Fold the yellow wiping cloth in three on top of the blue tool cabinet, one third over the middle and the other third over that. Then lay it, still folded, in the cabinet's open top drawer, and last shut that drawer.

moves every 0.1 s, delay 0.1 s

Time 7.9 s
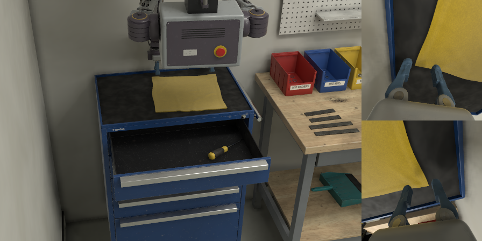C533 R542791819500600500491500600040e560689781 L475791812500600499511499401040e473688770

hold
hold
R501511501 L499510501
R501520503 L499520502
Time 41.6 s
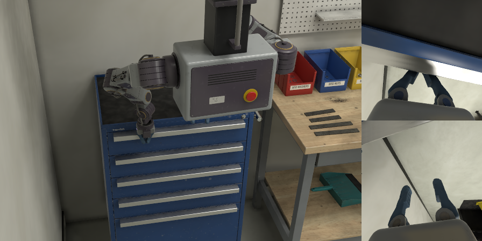C533 R523787693491595472597515519045e567688705 L466818702496598520598500520000e445719659

R500500500 L505496474500500500540
L507490459500500500540
L509483453500500500540
L509472454500500500540
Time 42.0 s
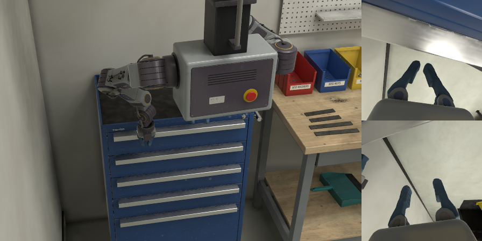C533 R523787693490595472597515519045e567688705 L467815693496598520598500520012e440718656

L508465459500500500540e474484481
L506463470500500500540e478484484
L504467480499500500538e484486489
L502478490
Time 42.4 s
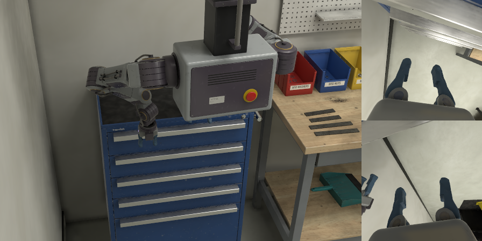C533 R523787693490595471597515519070e567688705 L470806681496598521598500520043e431713649

hold
L500496498
hold
hold
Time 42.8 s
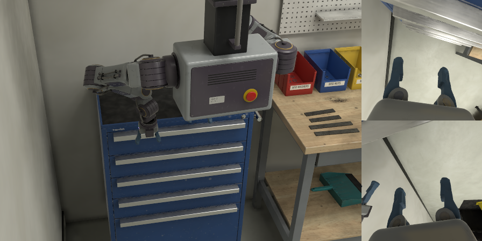C533 R523787693491595472597515519072e567688705 L470800678496598520598500520072e429711648

hold
hold
hold
L500502500
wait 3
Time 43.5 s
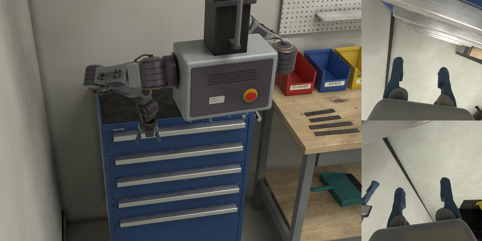C533 R523787693491595472597515519072e567688705 L470800678496598520598500520072e429711648

hold
hold
hold
hold
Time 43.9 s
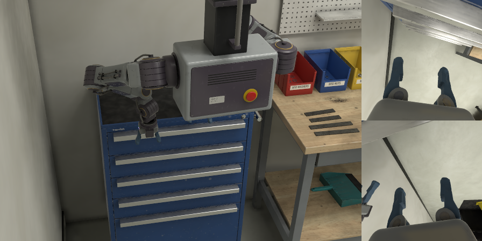C533 R523787693491595472597515519072e567688705 L470800678496598520598500520072e429711648

hold
hold
hold
hold
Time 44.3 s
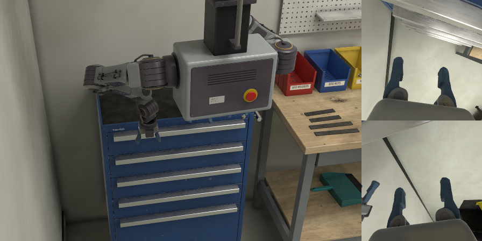C533 R523787693491595472597515519072e567688705 L470800678496598520598500520072e429711648

done
